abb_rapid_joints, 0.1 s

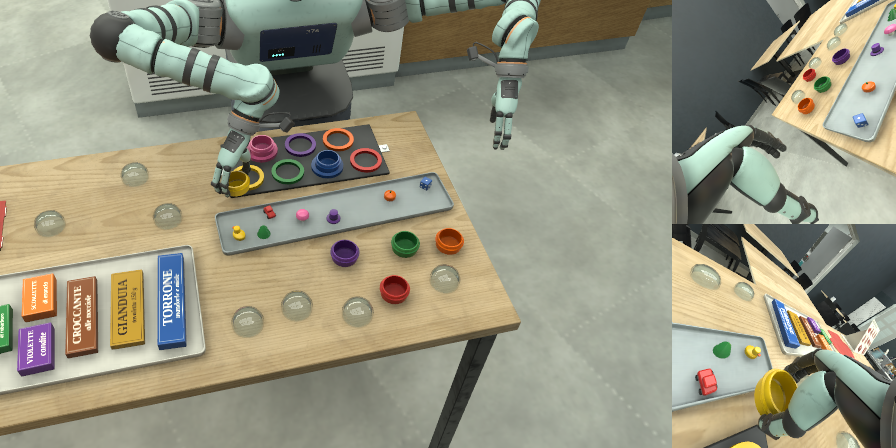R joints 133 69 -100 115 -141 115 -97, 576 -214 868, 2 0 -100, 64 -77 1, 45, tips 13 10 104, 18 69 105, 4 67 105. L joints 113 99 -76 104 117 -73 39, 599 339 932, 0 0 -100, -96 27 0, 71, tips 13 3 105, 17 -81 106, 3 -81 105. Torso joints 75. Base. Camera 1516 -266 1822, -63 18 -76, 24 97 3
T_ROB_R: MoveAbsJ [132.9,68.7,-100.3,115.1,-140.7,115.3,-96.8], vmax, fine, tool0;
T_ROB_R: g_MoveTo 45.3;
T_ROB_R: Set_thumb [12.8,10.1,104.1];
T_ROB_R: Set_index [17.7,69.0,105.4];
T_ROB_R: Set_middle [3.7,67.1,105.4];
T_ROB_L: MoveAbsJ [113.0,99.2,-75.5,104.2,117.2,-72.9,38.9], vmax, fine, tool0;
T_ROB_L: g_MoveTo 71.1;
T_ROB_L: Set_thumb [12.7,2.8,104.7];
T_ROB_L: Set_index [17.5,-80.7,105.6];
T_ROB_L: Set_middle [3.0,-81.2,105.4];
Set_torso [75.4];
Set_base [0.0,0.0,0.0];

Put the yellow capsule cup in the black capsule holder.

T_ROB_R: MoveAbsJ [134.5,68.4,-99.6,122.6,-139.6,119.6,-91.9], vmax, fine, tool0;
T_ROB_R: g_MoveTo 30.4;
T_ROB_R: Set_thumb [13.3,17.3,103.6];
T_ROB_R: Set_index [17.2,62.9,104.8];
T_ROB_R: Set_middle [4.0,64.8,104.8];
T_ROB_L: MoveAbsJ [113.0,99.2,-75.5,104.2,117.2,-72.9,39.0], vmax, fine, tool0;
T_ROB_L: g_MoveTo 71.6;
T_ROB_L: Set_thumb [12.7,3.4,104.6];
T_ROB_L: Set_index [17.4,-80.9,105.5];
T_ROB_L: Set_middle [3.0,-81.7,105.3];
Set_base [-0.1,0.0,0.0];
